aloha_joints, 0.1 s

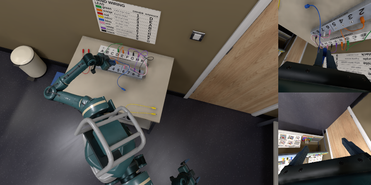R joints 80 88 -110 136 -160 49 -103, 410 -329 99, 71 0 -71, 0 100 0, 110. L joints 108 138 -90 130 92 -67 -6, 262 519 236, 66 3 -75, -4 100 0, 13. Torso joints 391. Base. Camera 95 -113 1344, 19 30 -93, 89 -46 3
[1.889, 2.405, -1.567, 2.266, 1.604, -1.166, -0.106, 0.11, 1.396, 1.543, -1.915, 2.379, -2.788, 0.860, -1.800, 1.00, 0.391, 0.000, 0.000, 0.000]

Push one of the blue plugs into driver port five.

[1.906, 2.381, -1.693, 2.228, 1.478, -1.048, -0.046, 0.00, 1.396, 1.544, -1.915, 2.379, -2.788, 0.860, -1.800, 1.00, 0.391, 0.000, 0.000, 0.000]
